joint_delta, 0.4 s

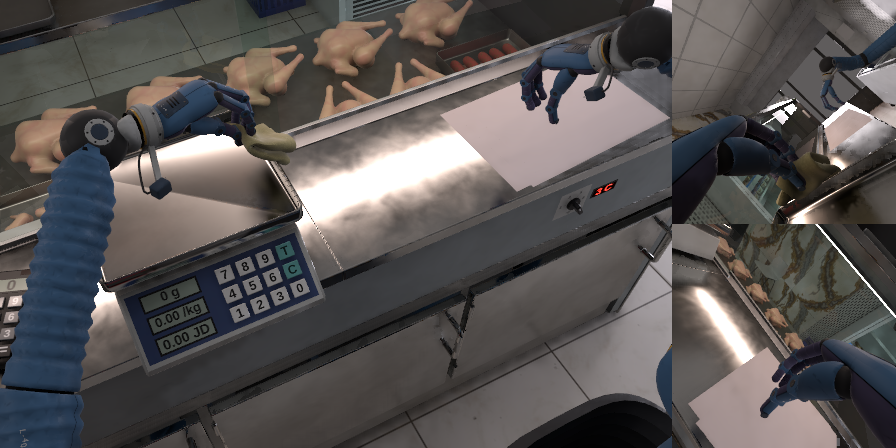R joints 98 64 -69 123 72 -77 44, 669 -275 135, 8 2 -100, 96 26 9, 30, tips 15 19 145, 23 64 142, 6 64 142, -11 65 137. L joints 87 57 -58 92 141 -56 -53, 780 250 217, 14 -64 -75, -16 74 -66, 9, tips 14 -23 144, 24 -46 143, 6 -47 143, -11 -42 137. Torso joints 231. Camera 46 425 898, 57 -26 -78, -44 -90 -2

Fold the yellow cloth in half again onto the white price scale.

Rt500499500m500501500r500500500 L454545528490558466437491t501495500i498505498m500503498r500500500
